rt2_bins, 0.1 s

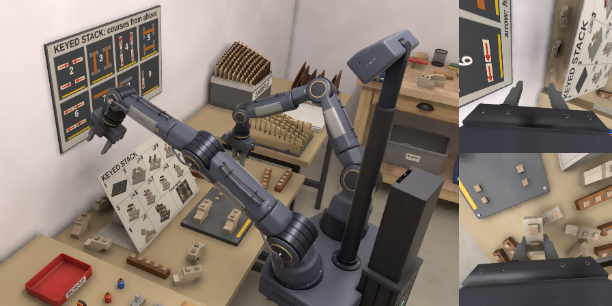R 570 -182 116, 0 0 -100, 100 1 0, 29. L 737 354 341, 49 14 -86, -83 -24 -50, 52. Base. Camera -399 1062 1105, 54 -66 -52, -75 -66 6

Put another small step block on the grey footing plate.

0 126 144 128 130 127 135 252 128 128 128 128 128 128 134 128 128 128
